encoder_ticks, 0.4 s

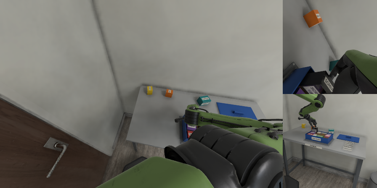R joints -45 66 127 -86 73, 244 -475 121, -29 -41 -86, 81 -59 1, 18, tips 15 24 124, 15 69 125, 6 45 67, -10 41 59. Torso joints 821. Base. Head -25 52. Camera 118 -32 749, 56 -26 -79, -42 -91 0
1540,2796,3497,1072,2881,18,15,24,124,15,69,125,6,45,67,-10,41,59,821,0,0,2048,1763,2641

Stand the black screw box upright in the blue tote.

1539,2798,3497,1072,2883,3,15,29,123,15,65,124,6,45,67,-10,41,59,811,0,0,2048,1763,2641
